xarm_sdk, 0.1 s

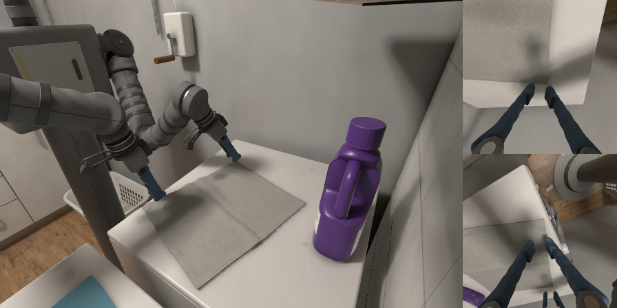R 487 -20 899, 7 25 -97, -96 27 0, 23. L 562 251 902, 22 46 -86, -90 43 0, 24. Camera 948 -305 1303, -50 70 -51, 83 56 -3
right.set_servo_cartesian([486.8, -19.7, 898.7, 180.0, 15.2, -105.5])
right.set_gripper_position(159)
left.set_servo_cartesian([562.4, 250.8, 901.9, 180.0, 30.4, -115.6])
left.set_gripper_position(162)

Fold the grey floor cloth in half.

right.set_servo_cartesian([486.9, -20.2, 894.2, 180.0, 15.2, -105.4])
left.set_servo_cartesian([561.8, 250.2, 896.8, 180.0, 30.4, -115.5])
